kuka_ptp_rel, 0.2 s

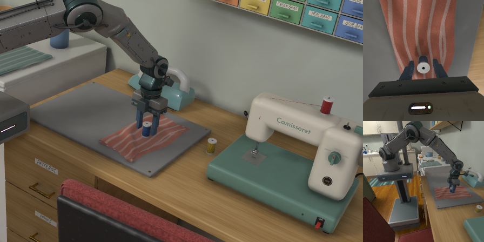R joints -48 64 24 75 -30 48 -8, 357 546 44, 0 0 -100, 100 -5 0, 50. Torso joints 549. Camera 1137 -716 885, -41 78 -47, 84 52 13

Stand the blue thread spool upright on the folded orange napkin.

PTP_REL {A1 0.08, A2 -0.29, A3 0.06, A4 0.18, A5 0.06, A6 0.13, A7 -0.03}
